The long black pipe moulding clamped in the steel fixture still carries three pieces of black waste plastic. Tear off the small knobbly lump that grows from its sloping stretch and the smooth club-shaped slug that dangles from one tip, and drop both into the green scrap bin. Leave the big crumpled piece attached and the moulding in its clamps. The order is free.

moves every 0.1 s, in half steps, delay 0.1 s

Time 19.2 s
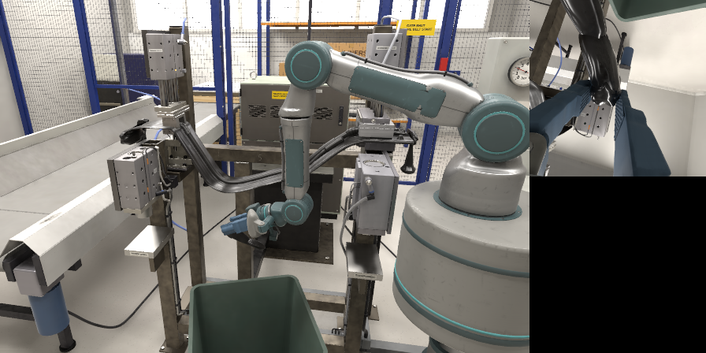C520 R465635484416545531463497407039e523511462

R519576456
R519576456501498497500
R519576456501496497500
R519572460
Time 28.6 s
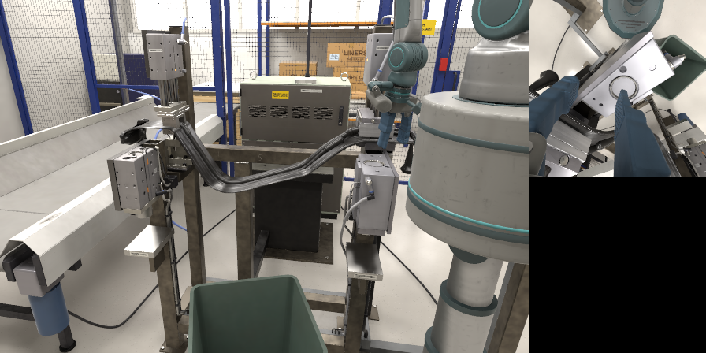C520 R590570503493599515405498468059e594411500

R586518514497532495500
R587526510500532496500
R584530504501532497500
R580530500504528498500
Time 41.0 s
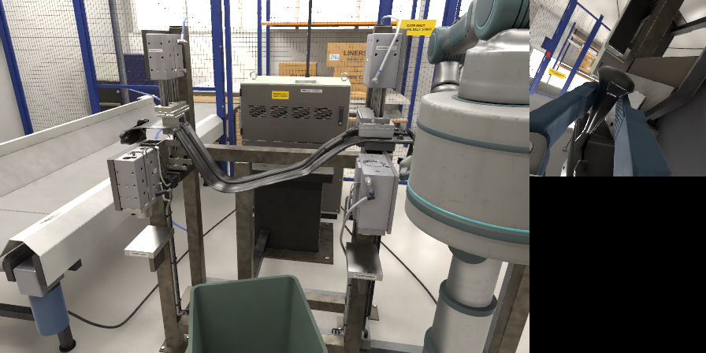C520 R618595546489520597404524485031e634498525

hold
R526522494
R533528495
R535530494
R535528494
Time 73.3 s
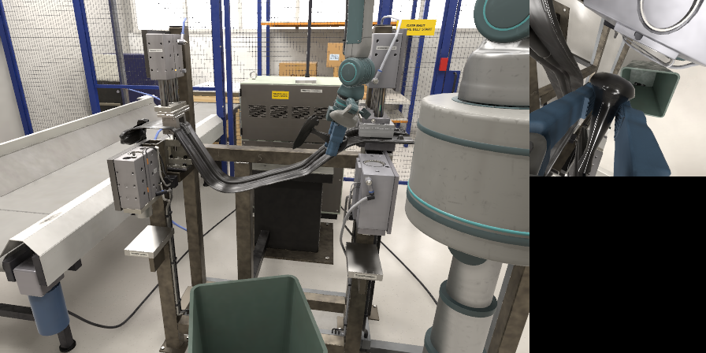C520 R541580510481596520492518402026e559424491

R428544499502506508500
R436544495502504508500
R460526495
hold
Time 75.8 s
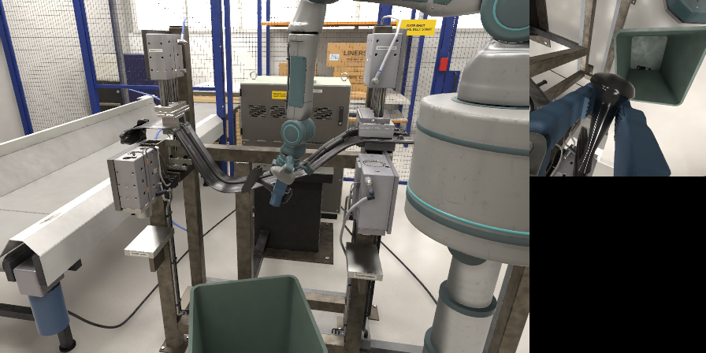C520 R501619499476595518486514402026e529464479

R468566464497500504500
R473566462497500504500
R478568457497500504500
R482570458
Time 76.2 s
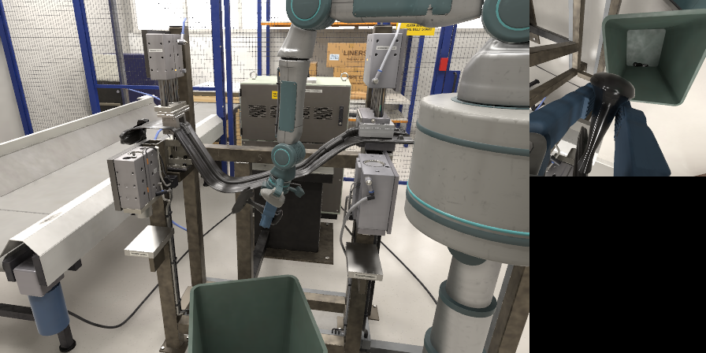C520 R495634491474595516486512402026e524479474

R486572456497500504500
R488572452
R492574451497500504500
R494574450
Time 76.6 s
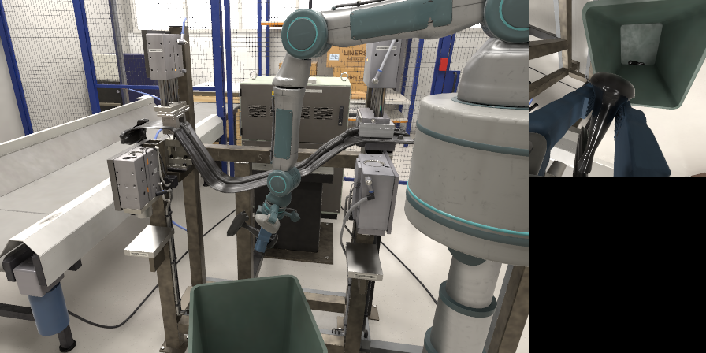C520 R491651481473595514485510402026e522495466

R497574451496500502500
R498570450496500502500
R500564453497500504500
R501556460
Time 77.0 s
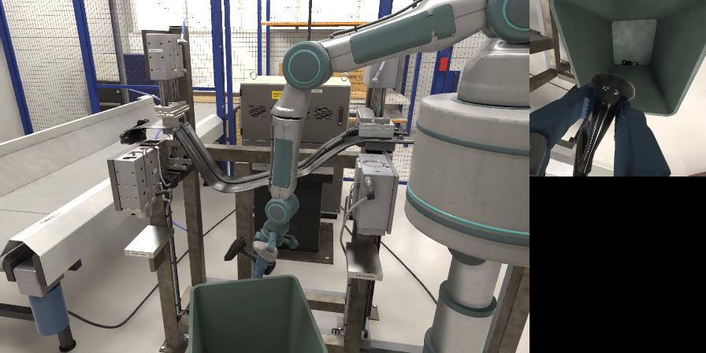C520 R490667471472595512485508401026e523511458

R500542471
R500526480498500501500
R501510488
hold
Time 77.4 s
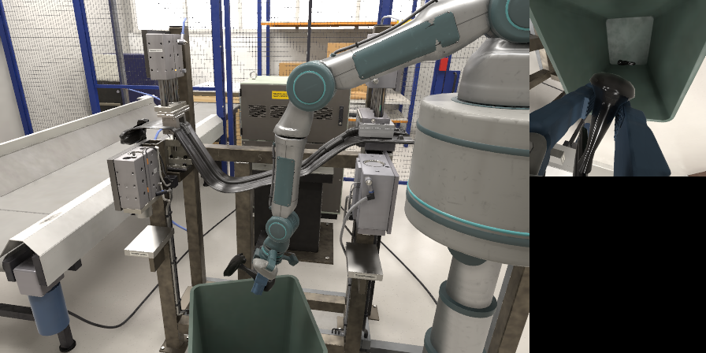C520 R490674466472595512485507401026e524519454

hold
hold
R503498501500500500540
R503498501500500500540
R503496501500500500540
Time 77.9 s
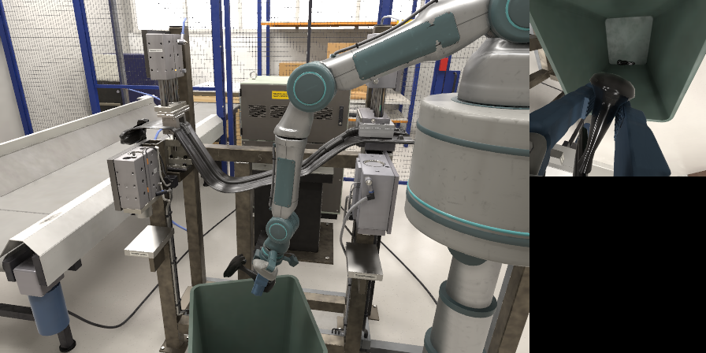C520 R490674466472595511485507401029e525519454

R502496499500500500540
R502496499501500502529
hold
hold
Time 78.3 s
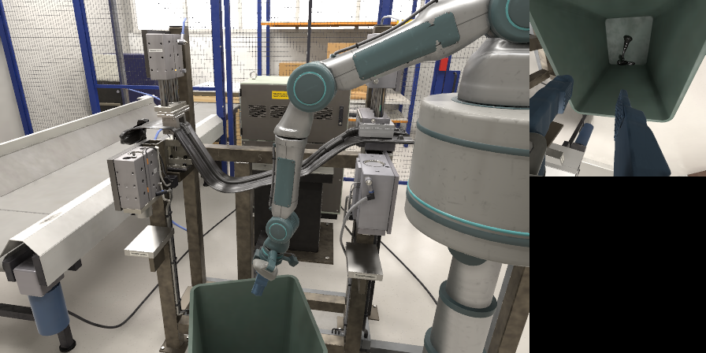C520 R490674466471595512485507401087e524519454

hold
hold
hold
R502496499
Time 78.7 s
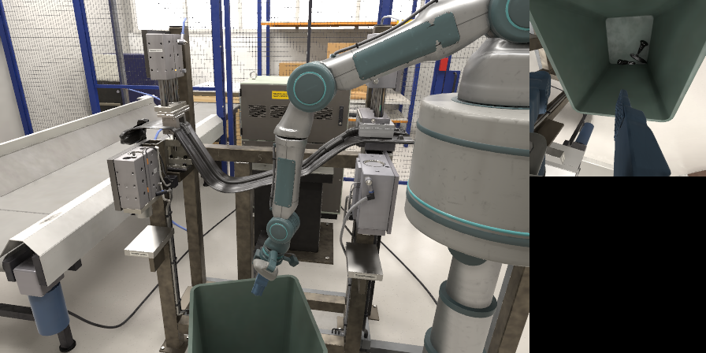C520 R490674466471595512485507401090e524519454

R505484497499500498500
R510466498
R514442496499498498500
R521426492
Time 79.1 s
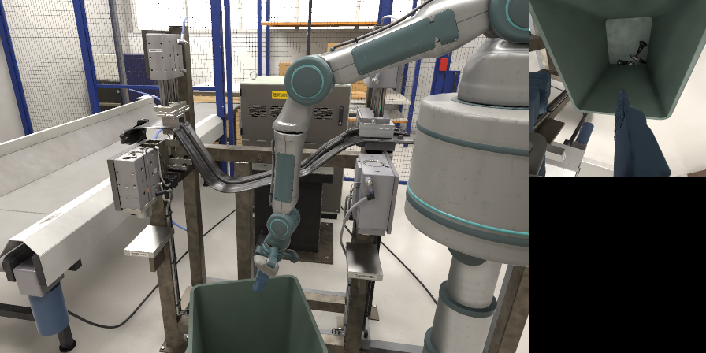C520 R492665465472595511486507401090e522511454

R523416492498498496500
R523414492498496496500
R523414492498496496500
R522416490498498496500
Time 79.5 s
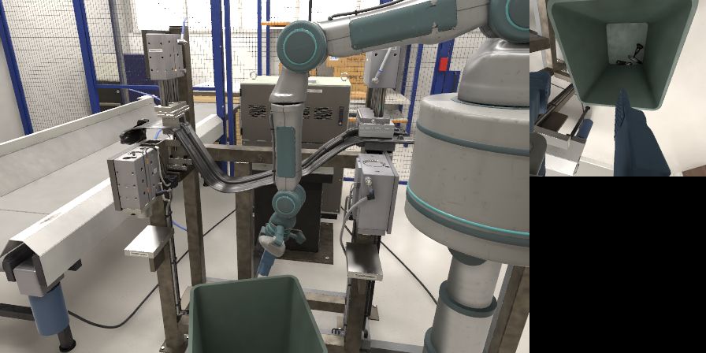C520 R496648464474596509488506401090e518493456

R522416490497498495500
R523416492
R523416493498496496500
R523418492498496496500
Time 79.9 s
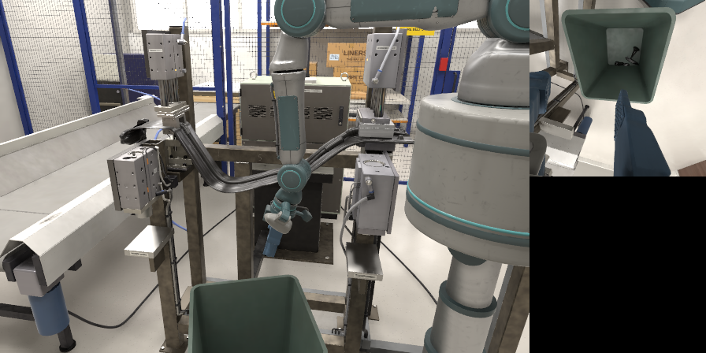C520 R500633462476597508489506401090e517475456

R522418490500496496500
R523418489499498494500
R522416490497498495500
R521420492498498496500
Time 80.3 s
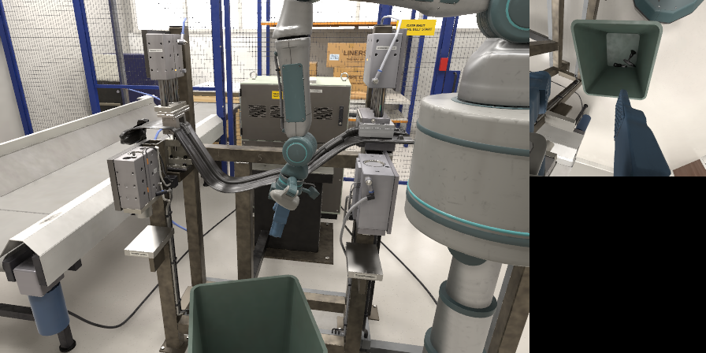C520 R504615460479597507492505400090e520457455

R517438494499498498500
R514458496499498498500
R508478498
hold
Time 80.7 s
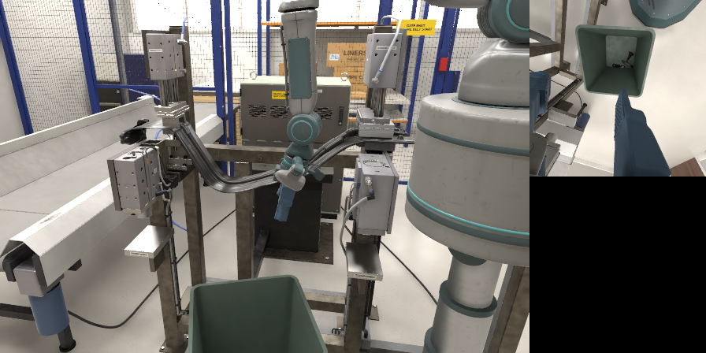C520 R506606459479598506493505400090e522448454

hold
R502498499
hold
hold
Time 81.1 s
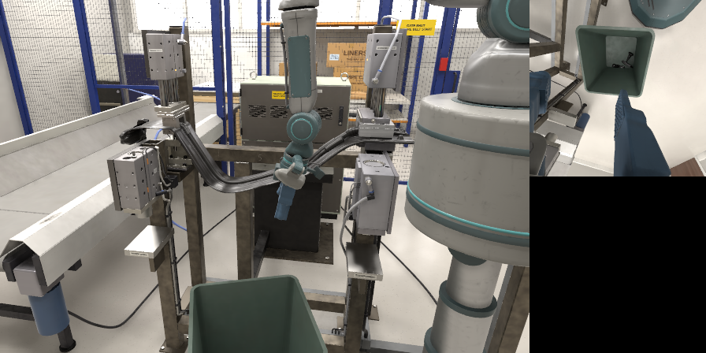C520 R506606459480598506493505400090e522448454

hold
hold
hold
hold
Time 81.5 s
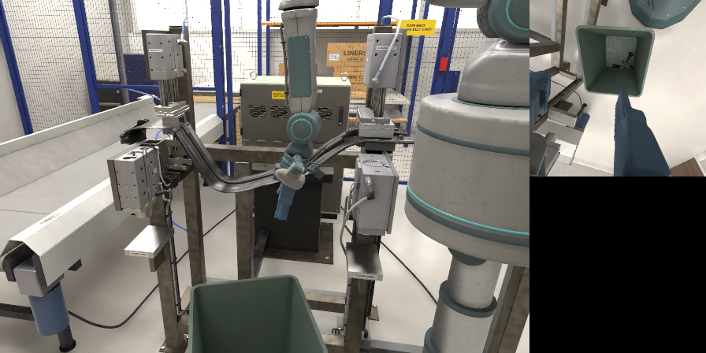C520 R506606459480598506493505400090e522448454

done
